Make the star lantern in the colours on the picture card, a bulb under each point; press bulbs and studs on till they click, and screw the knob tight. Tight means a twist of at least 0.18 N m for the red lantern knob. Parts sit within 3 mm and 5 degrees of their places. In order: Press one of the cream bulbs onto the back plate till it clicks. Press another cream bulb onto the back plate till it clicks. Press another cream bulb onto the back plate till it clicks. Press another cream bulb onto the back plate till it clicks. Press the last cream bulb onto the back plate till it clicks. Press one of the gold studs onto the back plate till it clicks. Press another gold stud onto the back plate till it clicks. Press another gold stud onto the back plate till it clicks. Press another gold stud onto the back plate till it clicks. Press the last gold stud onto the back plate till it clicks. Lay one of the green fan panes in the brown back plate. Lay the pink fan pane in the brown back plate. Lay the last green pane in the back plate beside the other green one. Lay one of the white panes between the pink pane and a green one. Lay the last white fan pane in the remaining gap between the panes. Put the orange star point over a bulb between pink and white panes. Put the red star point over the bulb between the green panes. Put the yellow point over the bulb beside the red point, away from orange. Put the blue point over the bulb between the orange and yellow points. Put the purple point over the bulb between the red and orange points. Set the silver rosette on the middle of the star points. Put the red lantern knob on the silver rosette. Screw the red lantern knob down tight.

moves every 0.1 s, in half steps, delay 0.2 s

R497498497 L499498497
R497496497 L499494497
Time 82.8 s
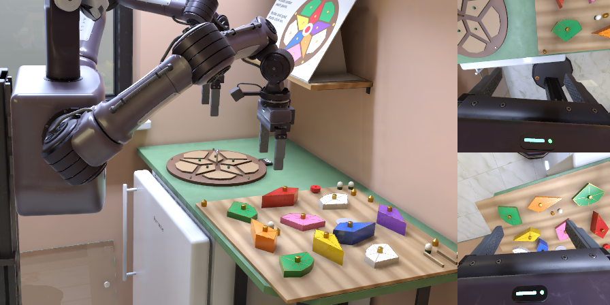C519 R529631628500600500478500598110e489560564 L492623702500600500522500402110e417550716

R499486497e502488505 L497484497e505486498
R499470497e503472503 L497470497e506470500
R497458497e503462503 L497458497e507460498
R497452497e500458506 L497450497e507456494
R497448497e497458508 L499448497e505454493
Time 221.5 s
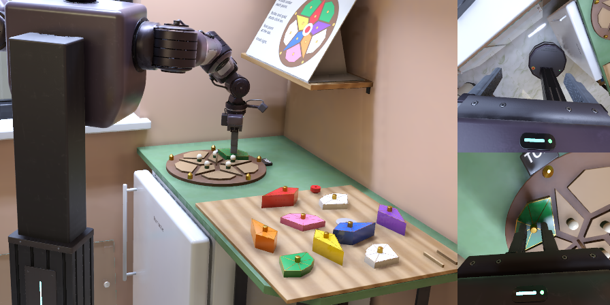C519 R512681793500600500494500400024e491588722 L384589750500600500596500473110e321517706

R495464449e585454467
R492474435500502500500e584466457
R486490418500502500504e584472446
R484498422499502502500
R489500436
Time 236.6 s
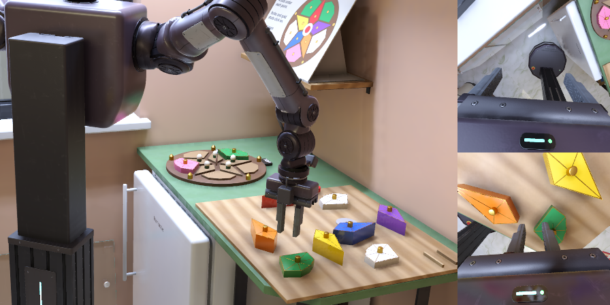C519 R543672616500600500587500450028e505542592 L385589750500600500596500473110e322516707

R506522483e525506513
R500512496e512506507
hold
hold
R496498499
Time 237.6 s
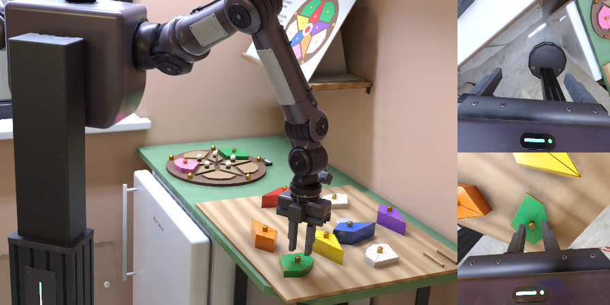C519 R548677606500600500584500446028e512541597 L385589750500600500596500473110e322516707

hold
hold
R496508499
R494516500
R494516500
R494512498
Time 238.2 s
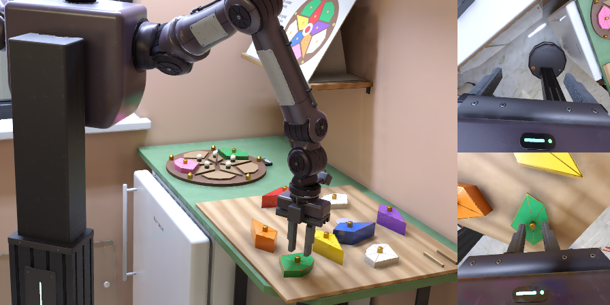C519 R547678606500600499584499446028e512541597 L385589750500600500596500473110e322516707

R497510497
R497508497500500500472
R497506497
R499504497
hold
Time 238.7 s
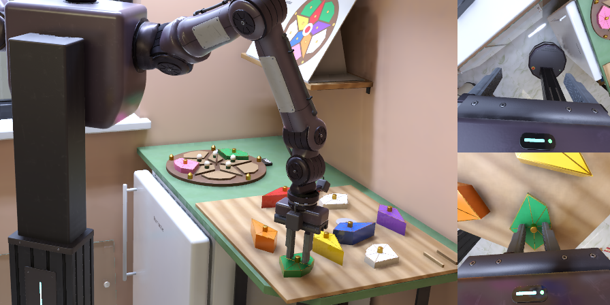C519 R546682606500600499584500446028e515544597 L385589750500600500596500473110e322516707

hold
hold
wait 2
R497486497
R497474497500494500500
R497480497500484500500
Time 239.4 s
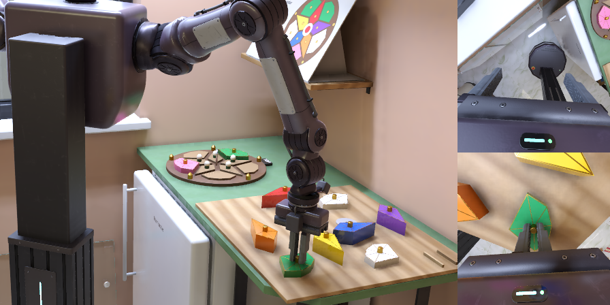C519 R547683606500600500584500446011e515545597 L385589750500600500596500473110e322516707

R496490499500476500500
R496492500502470501500e500492504
R496490499502468501500e499490504
R498478499500474500500
R499464502500484500500e495466519
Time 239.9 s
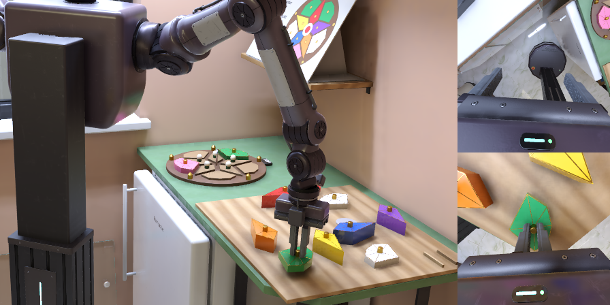C519 R546679605500600500592500461011e514541599 L385589750500600500596500473110e322516707

R496460518500492500500e498462527
R490466539e496468522
R488476566e497482514
R486486589e505494510
R484490601e514504509
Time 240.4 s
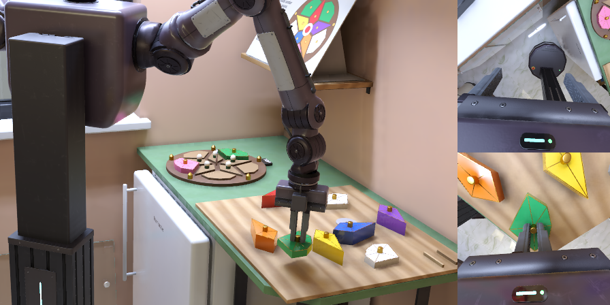C519 R546671610500600500597500475011e513533604 L385589750500600500596500473110e322516707

R481492602
R483498604
R484500605
R483498603
R485496599e543542516
